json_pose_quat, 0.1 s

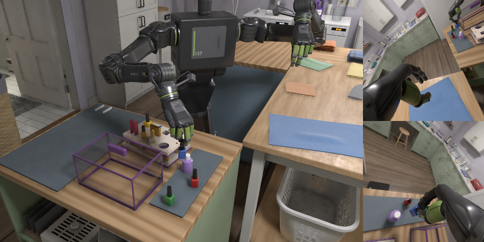R 605 -261 168, 0 0 -100, 96 29 0, 6, tips 15 35 124, 24 54 125, 6 57 125, -10 42 58, -22 41 52. L 400 250 324, 1 0 -100, -91 42 -1, 32, tips 15 -23 124, 24 -70 125, 7 -70 125, -10 -41 66, -21 -39 60. Base. Camera 1366 -479 698, -83 23 -50, 26 96 1
{"right": {"position": [0.605, -0.261, 0.168], "rotation": [0.002, 0.595, 0.804, 0.000], "gripper": 0.006, "thumb": [0.015, 0.035, 0.124], "index": [0.024, 0.054, 0.125], "middle": [0.006, 0.057, 0.125], "ring": [-0.010, 0.042, 0.058], "little": [-0.022, 0.041, 0.052]}, "left": {"position": [0.400, 0.250, 0.324], "rotation": [0.002, -0.537, 0.843, -0.003], "gripper": 0.032, "thumb": [0.015, -0.023, 0.124], "index": [0.024, -0.070, 0.125], "middle": [0.007, -0.070, 0.125], "ring": [-0.010, -0.041, 0.066], "little": [-0.021, -0.039, 0.060]}, "base": [0.000, 0.000, 0.000]}

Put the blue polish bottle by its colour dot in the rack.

{"right": {"position": [0.566, -0.244, 0.168], "rotation": [-0.003, 0.539, 0.842, 0.002], "gripper": 0.000, "thumb": [0.015, 0.043, 0.122], "index": [0.023, 0.050, 0.123], "middle": [0.006, 0.051, 0.123], "ring": [-0.010, 0.043, 0.057], "little": [-0.021, 0.041, 0.052]}}
